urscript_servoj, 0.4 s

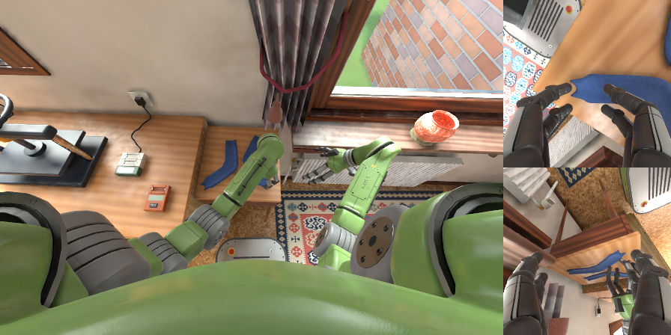R joints 33 -28 62 71 165 134 -43, 439 -271 870, 26 48 -84, -87 50 1, 126, tips 18 -74 147, 18 74 147, -18 74 147, -18 -74 147. L joints -38 1 32 69 46 -128 -62, 421 -69 790, 0 0 -100, 83 56 0, 46, tips 18 31 147, 18 -31 146, -18 -31 146, -18 31 146. Torso joints 716. Base. Camera 95 -3 1542, 45 -1 -89, -2 -100 0
servoj([0.5837, -0.4851, 1.0812, 1.2474, 2.8799, 2.3301, -0.7592]) # right
rq_move(0) # right
set_thumb([0.018, -0.074, 0.147]) # right
set_index([0.018, 0.074, 0.147]) # right
set_middle([-0.018, 0.074, 0.147]) # right
set_ring([-0.018, -0.074, 0.147]) # right
servoj([-0.6642, 0.0250, 0.5501, 1.2092, 0.7999, -2.2370, -1.0864]) # left
rq_move(162) # left
set_thumb([0.018, 0.031, 0.147]) # left
set_index([0.018, -0.031, 0.146]) # left
set_middle([-0.018, -0.031, 0.146]) # left
set_ring([-0.018, 0.031, 0.146]) # left
set_torso([0.716])
set_base([0.000, 0.000, 0.0000])

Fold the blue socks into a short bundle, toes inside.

servoj([0.5849, -0.4789, 1.0652, 1.2715, 2.8669, 2.3522, -0.7668]) # right
servoj([-0.6630, 0.0139, 0.5705, 1.1995, 0.7995, -2.2363, -1.0875]) # left
rq_move(161) # left
set_thumb([0.018, 0.032, 0.147]) # left
set_torso([0.715])
